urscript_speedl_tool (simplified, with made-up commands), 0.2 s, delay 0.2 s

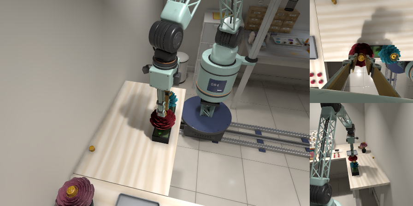R 36 592 561, 0 100 0, 37 0 93, 34. Base. Camera 788, 0 70 71, 100 0 0

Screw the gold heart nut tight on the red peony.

speedl(in_tool([0.000, 0.001, 0.001, 0.00, 0.04, -1.54]), a=5)
rq_move(205)
set_base([0.000, 0.000, 0.00])
